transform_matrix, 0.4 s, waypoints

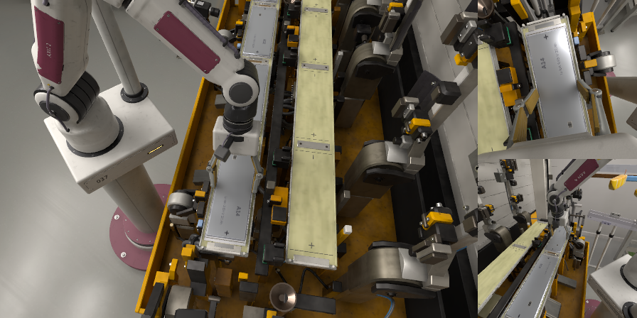R 429 219 324, 20 -21 -96, -71 -70 0, 92. Camera 713 14 1014, -41 32 -85, 60 80 1
matrix: 0.672 -0.712 0.204 0.429 -0.680 -0.703 -0.209 0.219 0.292 0.001 -0.956 0.324; gripper: 0.092

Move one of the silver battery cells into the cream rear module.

matrix: 0.673 -0.711 0.204 0.429 -0.680 -0.703 -0.209 0.220 0.292 0.002 -0.956 0.360; gripper: 0.080
